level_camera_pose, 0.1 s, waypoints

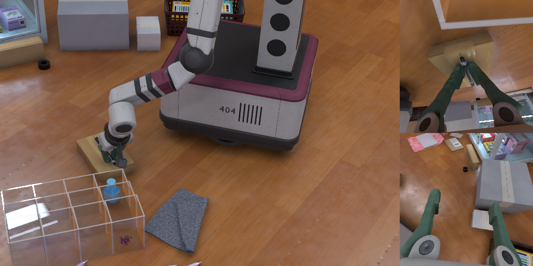R -115 991 2094, -77 61 -20, -10 19 98, 100. L -198 1224 1459, -22 91 36, -86 0 -52, 9. Camera 1275, 3 61 79, 100 -5 0
R471748773423561480490519598100 L451806615478591536414500448009

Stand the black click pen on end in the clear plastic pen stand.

L451793613481596523409492458000
